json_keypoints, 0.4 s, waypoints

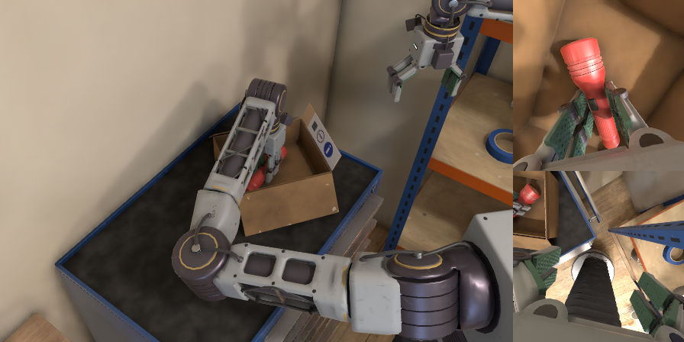R 503 74 284, 0 0 -100, 0 -100 0, 112. L 563 396 30, 0 0 -100, -64 -77 0, 29. Camera -275 562 966, 66 -11 -74, -16 -99 1
{"right": {"points": [502.9, 74.2, 404.5, 502.8, 140.0, 284.4, 502.7, 8.1, 284.5]}, "left": {"points": [562.9, 396.5, 149.5, 547.3, 377.5, 29.5, 578.6, 415.2, 29.5]}}

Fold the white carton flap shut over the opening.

{"right": {"points": [502.8, 74.1, 404.3, 502.8, 140.0, 284.3, 502.7, 8.1, 284.4]}, "left": {"points": [562.3, 396.6, 146.6, 543.0, 373.1, 26.7, 581.4, 419.5, 26.6]}}
